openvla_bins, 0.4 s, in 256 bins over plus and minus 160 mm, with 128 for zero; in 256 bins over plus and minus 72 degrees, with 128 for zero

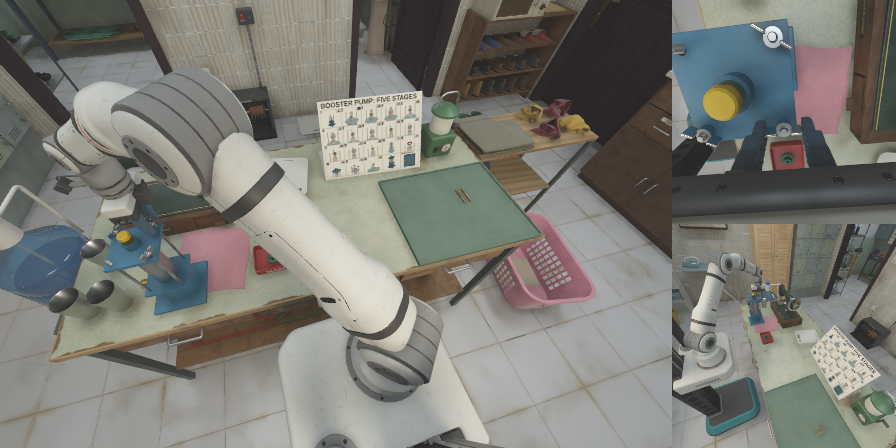R -454 -2 648, 0 59 81, -24 -79 57, 35. Base. Camera 801, 0 -58 -81

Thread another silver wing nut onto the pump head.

128 128 129 128 170 187 58 128 128 128
